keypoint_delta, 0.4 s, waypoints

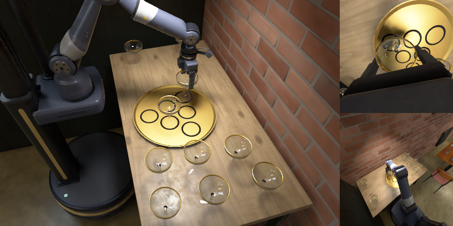R 74 739 876, -1 100 0, 27 1 -96, 99. Base. Camera 888, 0 74 67, 100 1 0

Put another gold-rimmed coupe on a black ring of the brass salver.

R513514438502500496500499504 B500500500
